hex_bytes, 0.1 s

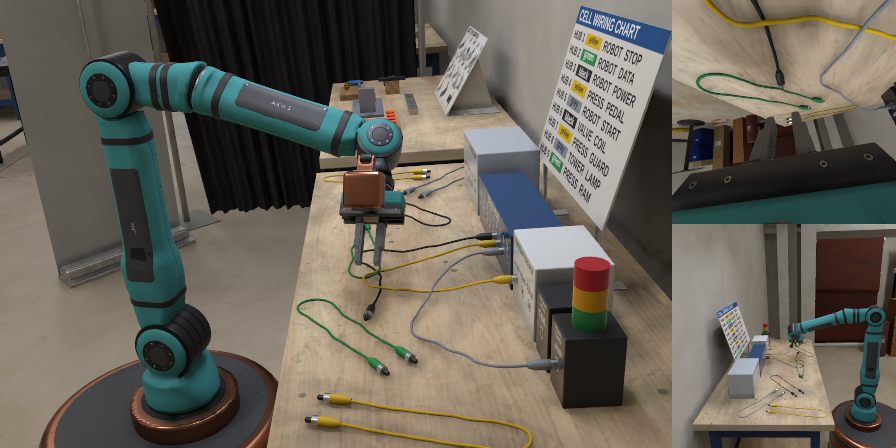R 13 510 1114, -17 70 -69, 97 0 -24, 22. Base. Camera 608, -3 37 93, 100 8 0

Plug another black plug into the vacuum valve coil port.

82C80385580D80480CC55800800800
